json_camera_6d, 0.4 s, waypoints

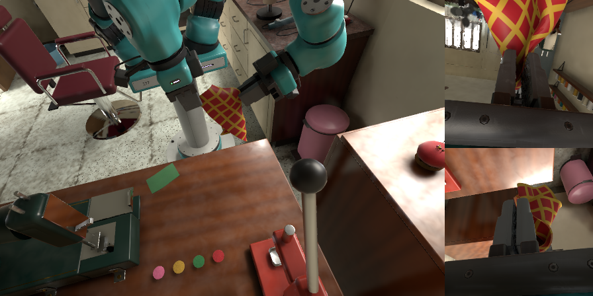R -65 -97 462, 28 56 78, -23 -75 62, 2. L 53 -122 509, -81 50 31, 23 75 -62, 11. Camera 599, -11 -62 -78
{"right": {"position": [-0.065, -0.097, 0.462], "rotation": [-0.933, 0.350, 0.082, -0.228, -0.753, 0.617], "gripper": 0.002}, "left": {"position": [0.053, -0.122, 0.509], "rotation": [0.544, 0.424, 0.724, 0.234, 0.752, -0.616], "gripper": 0.011}}

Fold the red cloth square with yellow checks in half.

{"right": {"position": [-0.065, -0.098, 0.462], "rotation": [-0.936, 0.345, 0.073, -0.228, -0.751, 0.619], "gripper": 0.000}, "left": {"position": [0.066, -0.120, 0.518], "rotation": [0.511, 0.443, 0.736, 0.234, 0.752, -0.616], "gripper": 0.032}}
